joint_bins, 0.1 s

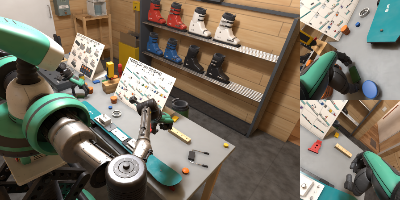R joints 41 94 -37 134 63 -60 50, 430 -298 176, 1 1 -100, 100 1 1, 7, tips 17 31 106, 18 63 107, 7 44 74, -10 40 66, -21 39 60. L joints 83 91 -101 96 122 -40 -60, 426 436 28, 0 1 -100, -73 68 1, 62, tips 15 -8 125, 24 -85 126, 6 -86 125, -10 -40 66, -22 -39 60. Torso joints 255. Base. Camera -128 -750 817, 61 57 -55, 71 -71 5

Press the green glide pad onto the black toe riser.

128 128 128 128 128 128 128 18 128 128 128 128 128 128 128 128 128 128 128 128 128 128 128 127 128 127 127 129 129 127 166 128 128 128 128 128 128 128 128 128 128 128 128 128 128 128 128 128 128 128
